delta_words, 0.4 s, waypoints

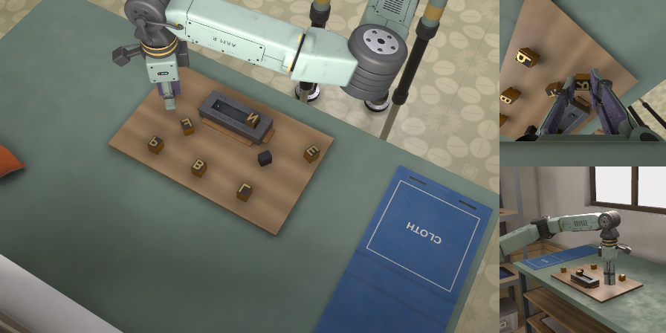R -148 869 641, 0 100 0, -13 0 99, 23. Camera 926, 1 88 48, 100 -1 0

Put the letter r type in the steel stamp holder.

R right 4 up 30 near 1 ccw 23 close 5
